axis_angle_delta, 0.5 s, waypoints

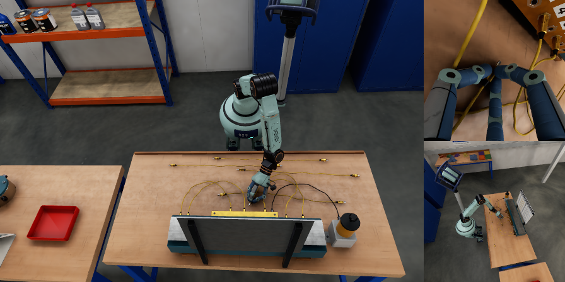R 550 20 17, 65 -43 -63, -22 -90 39, 7, tips 0 -13 145, 7 4 144, -11 9 146. Base. Camera 1204 -18 1310, -62 -11 -78, -6 99 -10

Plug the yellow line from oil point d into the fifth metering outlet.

position: -2.8 -0.8 1.6; rotation: -0.08 -0.05 -1.00 7.6; gripper: 0.0; thumb: 0.0 0.2 0.0; index: 0.1 0.0 0.1; middle: 0.3 -0.4 -0.2
